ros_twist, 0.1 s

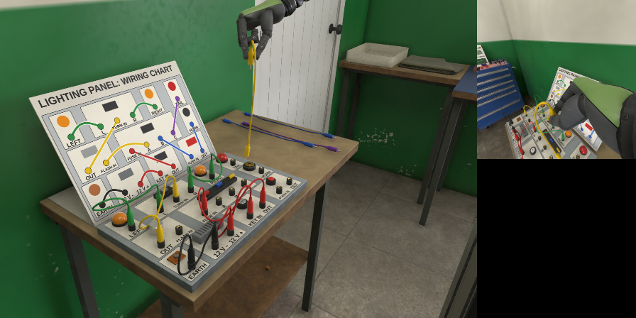R 433 -313 1157, 10 60 -79, 100 -6 8, 0, tips 16 37 124, 15 59 127, 7 45 63, -10 44 55. Camera 487 516 1332, -3 -88 -47, -100 3 1

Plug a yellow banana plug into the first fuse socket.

twist: {linear: {x: -0.045, y: 0.017, z: -0.001}, angular: {x: 0.27, y: 0.23, z: 0.14}}
gripper: {position: 0.000}
thumb: {thumb_x: 0.000, thumb_y: 0.000, thumb_z: 0.000}
index: {index_x: 0.000, index_y: 0.000, index_z: 0.000}
middle: {middle_x: 0.000, middle_y: 0.000, middle_z: 0.000}
ring: {ring_x: 0.000, ring_y: 0.000, ring_z: 0.000}
